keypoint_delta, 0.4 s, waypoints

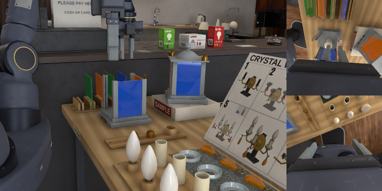R -68 88 714, 0 100 0, 12 0 -99, 110. L -58 156 1151, 1 100 0, 91 -1 41, 24. Base. Camera 382, 0 26 97, 100 -2 0

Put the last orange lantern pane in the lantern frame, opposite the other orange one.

R500500500501500501501500501 L387558594500499500500499500 B500500500
